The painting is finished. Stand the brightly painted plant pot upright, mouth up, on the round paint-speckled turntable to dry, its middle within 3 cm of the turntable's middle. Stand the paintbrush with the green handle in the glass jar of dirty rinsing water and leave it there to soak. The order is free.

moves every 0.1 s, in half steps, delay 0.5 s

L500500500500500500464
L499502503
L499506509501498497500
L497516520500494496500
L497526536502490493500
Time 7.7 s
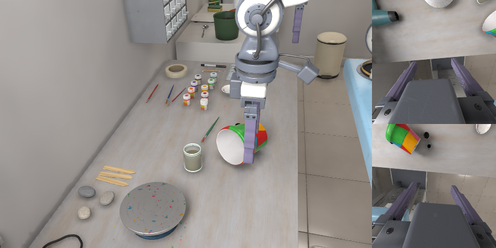C535 R579599497500600500527500596080e616496447 L523603372500600500528500596080e581497355

L495540553502486488500
L495552569503482486500
L492566585503478481500
L491576598505474479500
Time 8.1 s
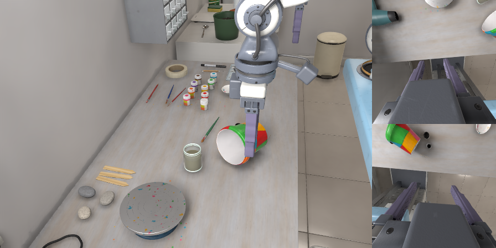C535 R579599497500600500527500596080e616496447 L523604373501600500527500596044e581497356

L492584604506470476500
L493588608508468476500
L497588607508466476500
L500584603507466474500
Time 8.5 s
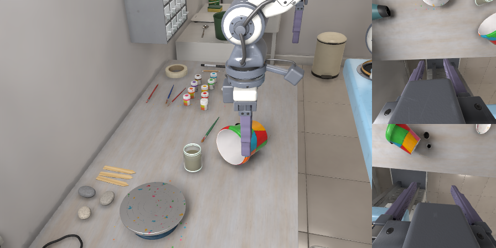C535 R579599497500600500527500596080e616496447 L522610381507600501520498598044e573499359

L503580600507466474500
L505576595507466474500
L508574591507466474500
L510572586507466474500
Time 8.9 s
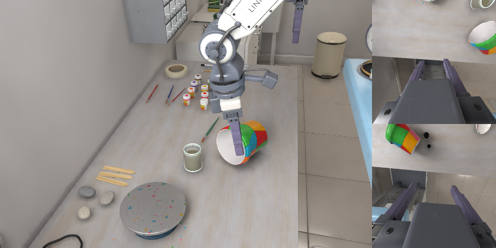C535 R579599497500600500527500596080e616496447 L521622397519598505504494600044e558507369

L513568581507466474500
L513566577509466473500
L515562571507466474500
L517560566507466474500
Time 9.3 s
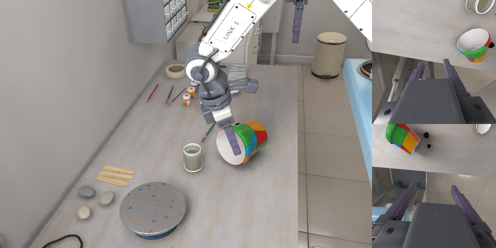C535 R579599497500600500527500596080e616496447 L521635412531594513485492599044e546518379

L519556559507466474500
L521552554507466474500
L523548547508468476500
L522542541506470478500
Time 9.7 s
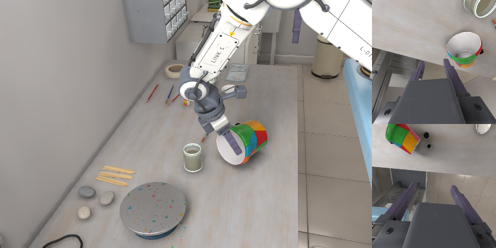C535 R579599497500600500527500596080e616496447 L523646424541589522466492594044e538530386

L520534533506474483500
L517526526505478485500
L514520518502484488500
L511514513501490491500
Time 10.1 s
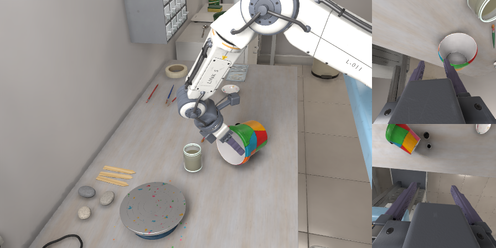C535 R579599497500600500527500596080e616496447 L526654434548581533449495586044e533541390

L507508508502494495500
hold
hold
hold
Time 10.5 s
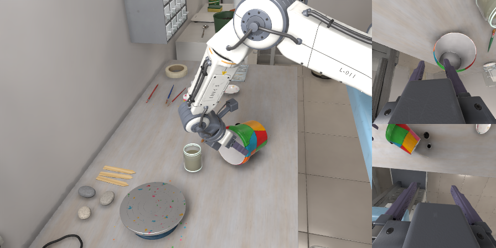C535 R579599497500600500527500596080e616496447 L529660439551576542438498578044e530548392

hold
L503504501
L507510506
L513518512
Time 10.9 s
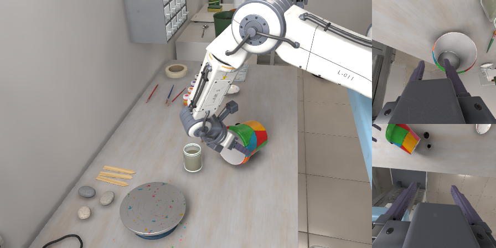C535 R579599497500600500527500596080e616496447 L530661440551574544435500576044e529550392

L519526516
L523532519
L526536522
L527538524
L528540523
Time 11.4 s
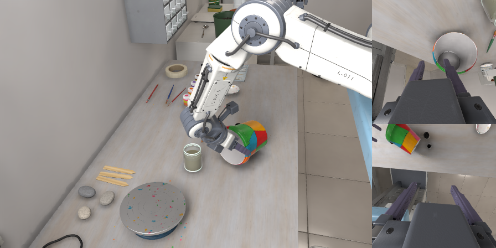C535 R579599497500600500527500596080e616496447 L530662440551573544435500576044e529551393

L526540522
L526538522
L521530520
L516522513
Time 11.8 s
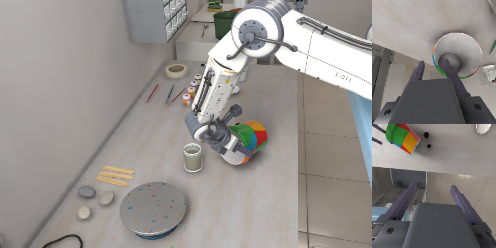C535 R579599497500600500527500596080e616496447 L534666443551573544435500576044e530554395

L510512509
hold
hold
hold
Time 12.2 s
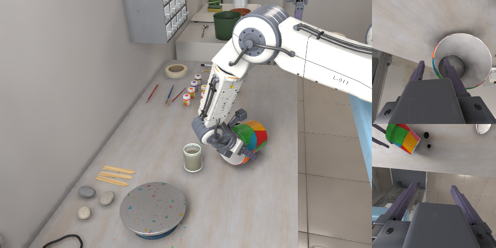C535 R579599497500600500527500596080e616496447 L538672447551573544435500576044e531559399

hold
L500500500500500500460
L500500500500500500460
L500500500500500500460
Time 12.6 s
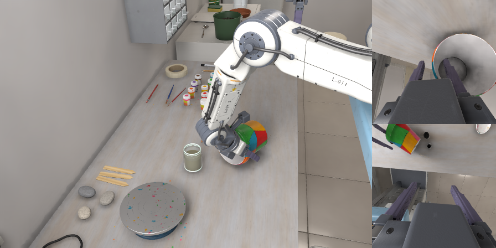C535 R579599497500600500527500596080e616496447 L540675448551574544435499576044e532561401

L500500500500500500488
hold
hold
hold
hold
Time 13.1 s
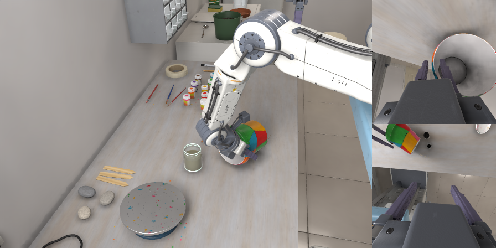C535 R579599497500600500527500596080e616496447 L540675448551574544435499576012e532561401

L500494500
L500490500
L499480498
L501470497
L499456496
L499446496
L497438493498500501500
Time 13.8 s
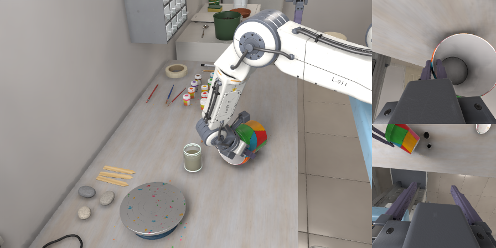C535 R579599497500600500527500596080e616496447 L540675449551574544435499576011e532561401

L496434491496500501500
L494434490493500505500
L492436486493500509500
L492438486490500513500
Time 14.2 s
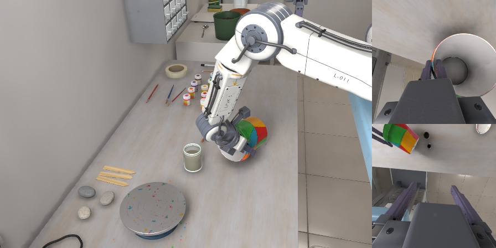C535 R579599497500600500527500596080e616496447 L540670448551574544435499576011e532557401

L492442484490500513500
L492448484488502513500
L490458487490502513500
L493470488491502510500
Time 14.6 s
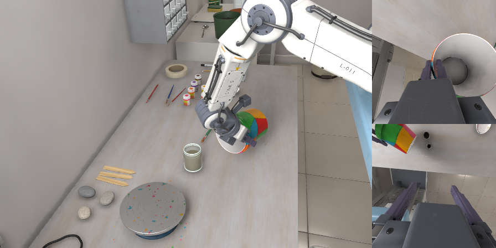C535 R579599497500600500527500596080e616496447 L539660447550575543435500576011e535548399

L494480491492500507500
hold
L499494498
hold
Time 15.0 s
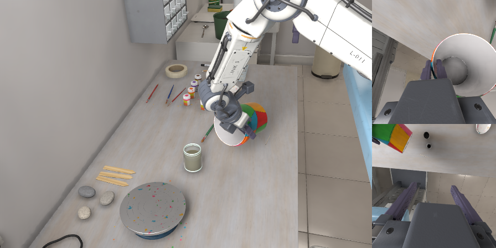C535 R579599497500600500527500596080e616496447 L538652444545581538435500576011e539538396

L500498500501500502500
hold
hold
hold
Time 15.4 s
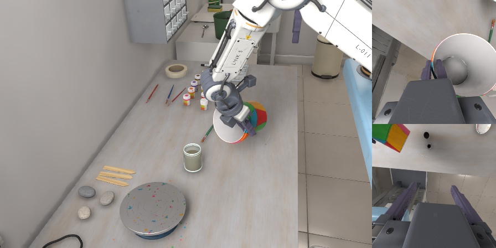C535 R579599497500600500527500596080e616496447 L537648443541584535435500576011e542533395

L499498498
L498496494499500503500
L495494487495500504500
L491492482494500507500
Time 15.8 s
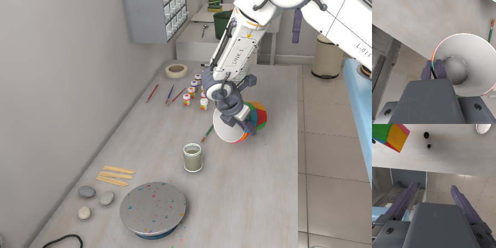C535 R579599497500600500527500596080e616496447 L537648443541584535435500576011e542533395

L485488474491500510500
L480484467489500515500
L475480458486500518500
L468478450483500522500
L460474443479502523500
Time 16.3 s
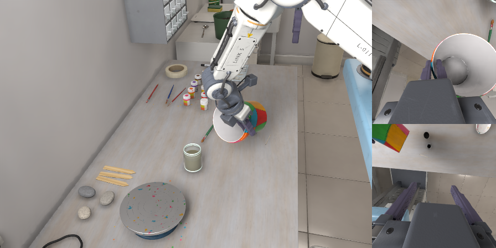C535 R579599497500600500527500596080e616496447 L537648442540585535435500576011e543532395

L452474437478502526500
L445474436476502527500
L439476434477500528500
L435478433477500528500
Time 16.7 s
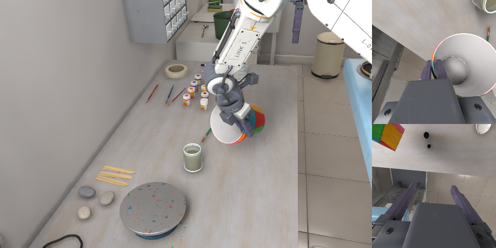C535 R579599497500600500527500596080e616496447 L534646438534589530435499576011e545528393

L433480434475500529500
L431482435475500529500
L428484436475500529500
L426488439476502531500
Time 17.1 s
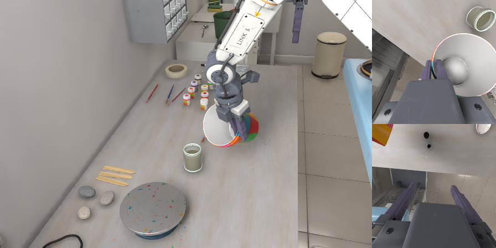C535 R579599497500600500527500596080e616496447 L527642428523595519436500577011e548522389

L425490439477502528500
L425492441477502528500
L424494444477500528500
L424498444476500531500
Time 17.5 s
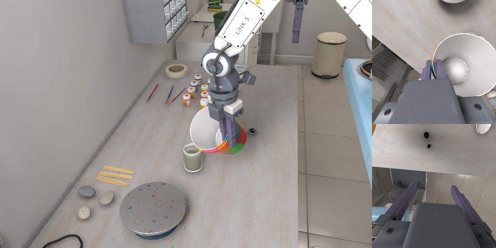C535 R579599497500600500527500596080e616496447 L517639418508599507436500577011e550519386

L426500448476500531500
L426502449476502531500
L427504451475502529500
L429506455475502529500
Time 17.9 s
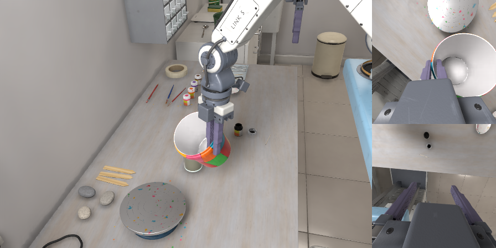C535 R579599497500600500527500596080e616496447 L506637409493600494436500577011e550518384

L432510458477500528500
L434510464479500528500
L439514466481502527500
L446514472482502524500
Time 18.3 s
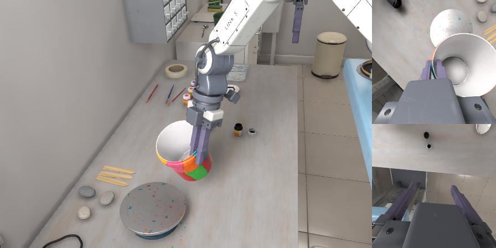C535 R579599497500600500527500596080e616496447 L494637400478596482436500577011e548520385

L452516476483502522500
L460516481485500517500
L468516485488500513500
L474514489493500509500
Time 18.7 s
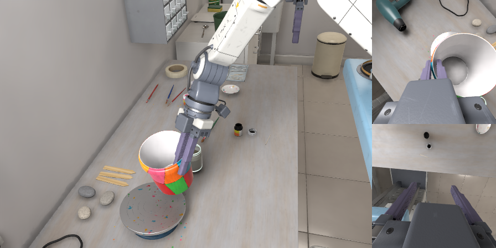C535 R579599497500600500527500596080e616496447 L484638393464588470437501577011e544524387

L482512492496500506500
L487508494498500505500
L492506497
hold
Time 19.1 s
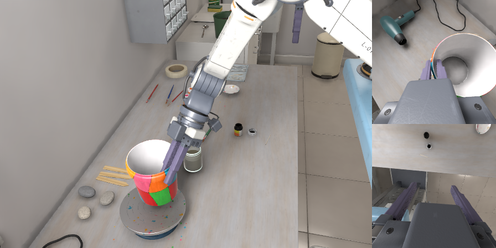C535 R579599497500600500527500596080e616496447 L475641389453580461437501578011e540531390

hold
L499500498
hold
hold
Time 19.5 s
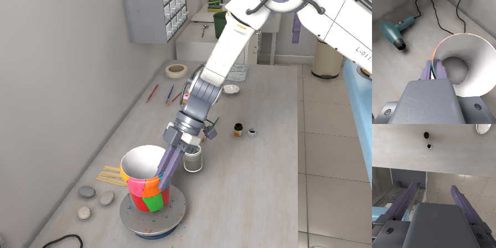C535 R579599497500600500527500596080e616496447 L473643388451577459437501578011e539533390

hold
L500504500499500498500
L500508500
L501514502499500496500
L503516501
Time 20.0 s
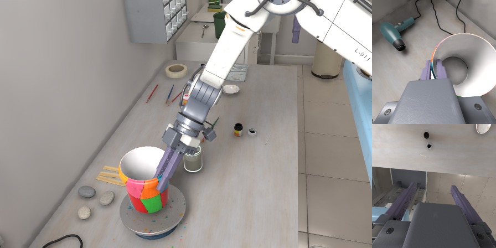C535 R579599497500600500527500596080e616496447 L472643387450577459437500578011e538534390

L503520501499500496500
L500522500
L500520500499500496500
L500518500
L500514500
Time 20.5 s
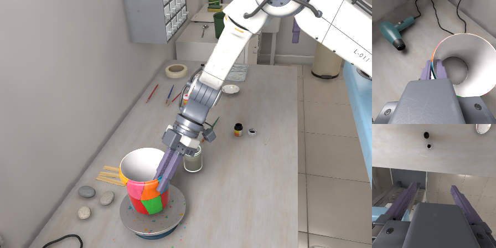C535 R579599497500600500527500596080e616496447 L472644387451577459437501578011e538534391

L500512500
L500508500
L500506500
L500504500
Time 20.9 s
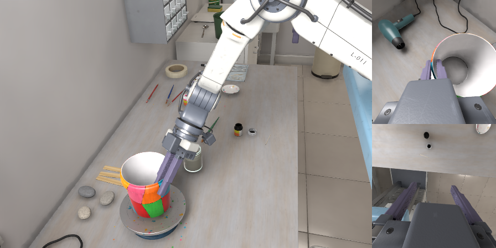C535 R579599497500600500527500596080e616496447 L472647387453577458437503578011e536537392

hold
hold
hold
L500500500498500501533
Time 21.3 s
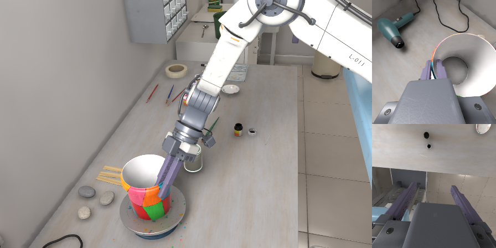C535 R579599497500600500527500596080e616496447 L472649387453578458437504578011e536538392

hold
hold
hold
hold
hold
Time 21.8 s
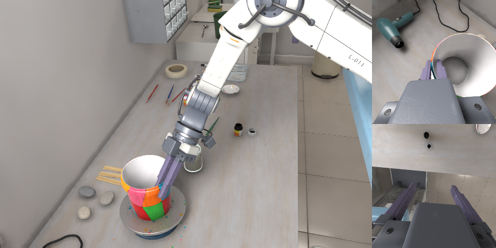C535 R579599497500600500527500596080e616496447 L472650387453578458437504578011e535539392

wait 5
L503498501
L503494503
L507490506
L510484509
L515478511
L518472514
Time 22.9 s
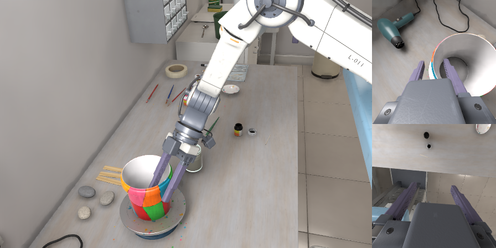C535 R579599497500600500527500596080e616496447 L472650387453577457437504578044e535539392

L522464517
L525460520
L528456521501502497500
L530454522502506495500
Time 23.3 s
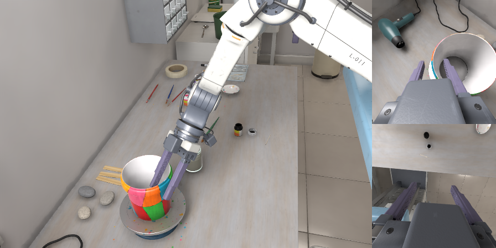C535 R579599497500600500527500596080e616496447 L473648388453577457437504578044e536538393

L530454521503510490500
L531456518504516488500
L532458515504522483500
L533460513505528479500
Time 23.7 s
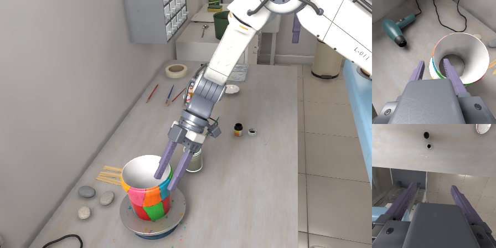C535 R579599497500600500527500596080e616496447 L476643391453577458437504578044e540534393

L533462506505532474500
L533466502507534474500
L533468496507536474500
L532468489509536473500
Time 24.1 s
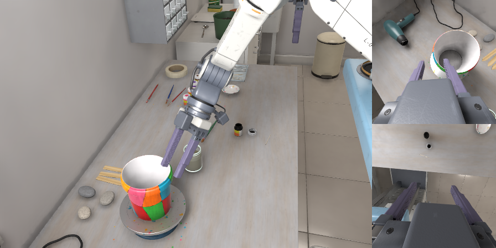C535 R579599497500600500527500596080e616496447 L481636394454580462442506581044e545528392

L532470483507536474500
L533472474506536472500
L532476466506536472500
L533478459506536472500
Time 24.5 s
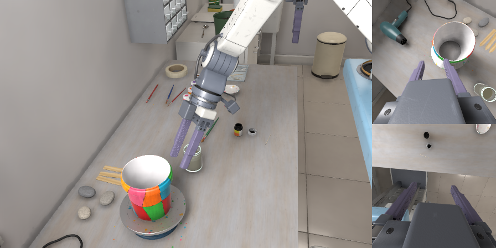C535 R579599497500600500527500596080e616496447 L486630395459587471457510590044e549520387

L533478448506536472500
L533478442507536474500
L533482436507536474500
L533486431507536474500
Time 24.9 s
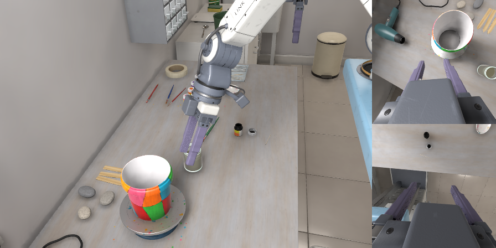C535 R579599497500600500527500596080e616496447 L491626393467593482477511597044e553513379

L533488431507536474500
L529490433507534474500
L526492440508532476500
L521496451506528478500
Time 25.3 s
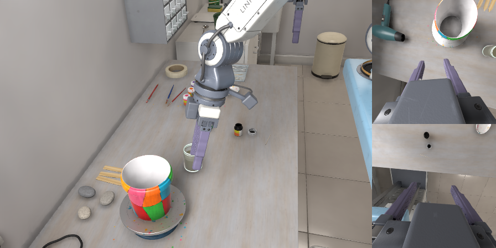C535 R579599497500600500527500596080e616496447 L496623385478597490496509599044e556508371

L516496464504522483500
L511498474502514488500
hold
hold
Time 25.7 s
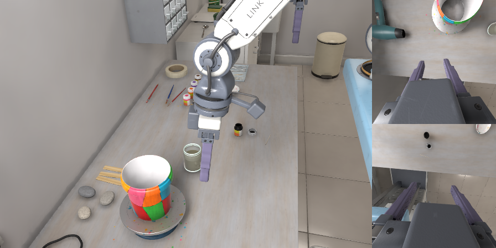C535 R579599497500600500527500596080e616496447 L501621375491600497516505599044e558506363

hold
L499500498500502500500
hold
hold
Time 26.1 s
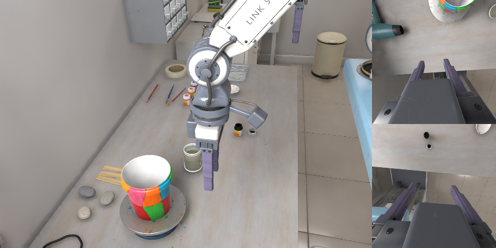C535 R579599497500600500527500596080e616496447 L503621369499600500527500596044e557506359

hold
R496502501500502500460
R491506504500504500460
R481514505500510500468
R471520509497516499500
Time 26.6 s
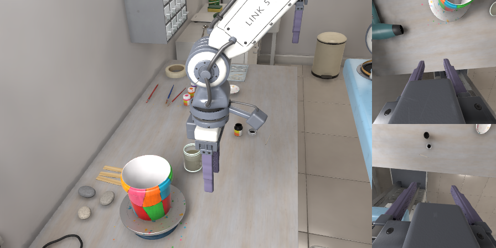C535 R579599497500600500527500596080e616496447 L503621368500600500528500596044e556506359

R459530512497524499500
R449538513497530499500
R438548516497536499500
R428554520496540500500
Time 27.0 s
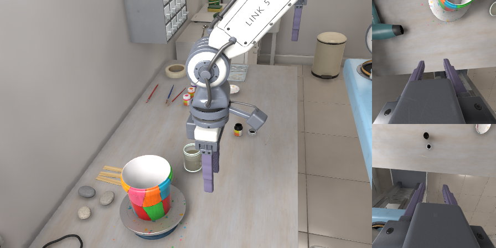C535 R578599498500600500528500596039e615496447 L503621368500600500528500596044e556506359

R417564524495544498500
R411572526495546498500
R407576526495548498500
R408578523496548500500
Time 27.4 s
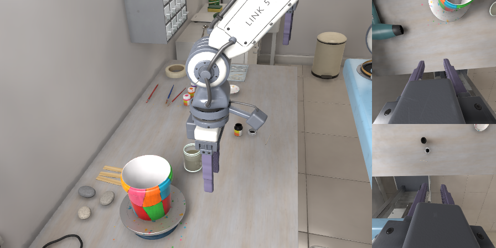C535 R572604499501600498540501592031e611498453 L503621368500600500528500596044e556506359

R410578523496548500500
R413578519496548500500
R419578519496548500500
R423578517496548500500
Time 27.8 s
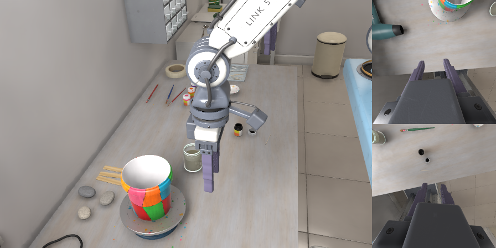C535 R558615503502600495562503578031e596504466 L503621368500600500528500596044e556506359

R427576516496548500500
R431576516495548498500
R436574512495548498500
R440574511495546498500
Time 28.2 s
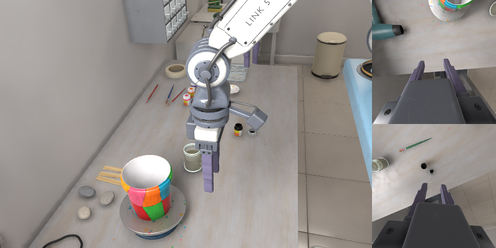C535 R546625506501600492578504562031e586511473 L503621368500600500528500596044e556506359

R445574509497546499500
R447572508497548499500
R451572506497548499500
R455570505496548500500
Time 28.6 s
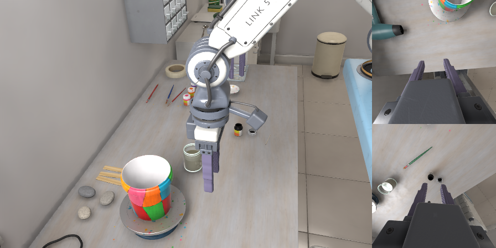C535 R534637509500599490592504540031e575522480 L503621368500600500528500596044e556506359

R460570501496548500500
R463570499496548500500
R467570498495548498500
R471568498495546498500
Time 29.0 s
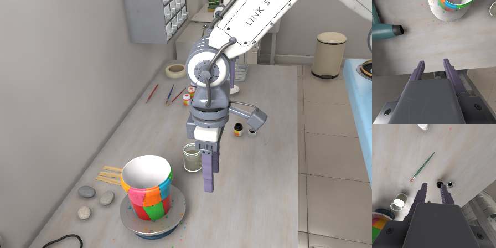C535 R526649510499599488599503516031e568533484 L503621368500600500528500596044e556506359

R478562498495542498500
R481556497496538500500
R485550495497534499500
R490544495498528501500
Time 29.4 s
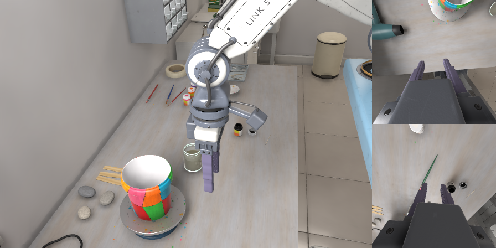C535 R519659510496599486599503490031e562543487 L503621368500600500528500596044e556506359

R493536494500520500500
R496528495500514500500
R497520497
R497512499
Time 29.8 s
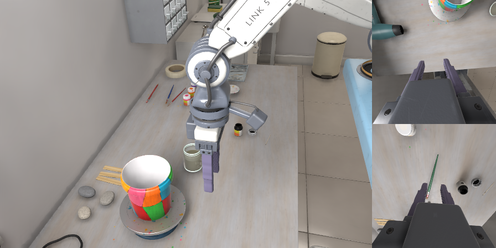C535 R516669510494599484595501468031e559552489 L503621368500600500528500596044e556506359

hold
R500504500
hold
hold
